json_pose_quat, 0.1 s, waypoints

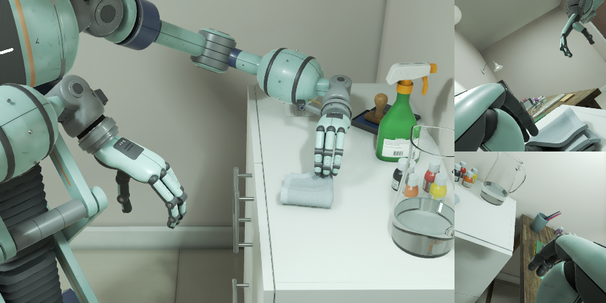R 453 40 139, 8 4 -100, 90 42 9, 76, tips 15 2 124, 21 92 126, 4 92 125, -12 93 121. L 489 448 43, 36 -56 -74, -41 62 -67, 14, tips 15 -32 124, 21 -61 125, 4 -61 125, -13 -60 122. Camera 1137 -483 765, -60 61 -52, 71 70 0
{"right": {"position": [0.453, 0.040, 0.139], "rotation": [0.023, 0.536, 0.843, 0.041], "gripper": 0.076, "thumb": [0.015, 0.002, 0.124], "index": [0.021, 0.092, 0.126], "middle": [0.004, 0.092, 0.125], "ring": [-0.012, 0.093, 0.121]}, "left": {"position": [0.489, 0.448, 0.043], "rotation": [0.097, -0.265, 0.896, -0.344], "gripper": 0.014, "thumb": [0.015, -0.032, 0.124], "index": [0.021, -0.061, 0.125], "middle": [0.004, -0.061, 0.125], "ring": [-0.013, -0.060, 0.122]}}

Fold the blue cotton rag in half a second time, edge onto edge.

{"right": {"position": [0.452, 0.041, 0.139], "rotation": [0.019, 0.533, 0.845, 0.040]}, "left": {"position": [0.487, 0.454, 0.045], "gripper": 0.001, "thumb": [0.015, -0.038, 0.124], "index": [0.021, -0.054, 0.125], "middle": [0.004, -0.054, 0.125], "ring": [-0.013, -0.053, 0.122]}}
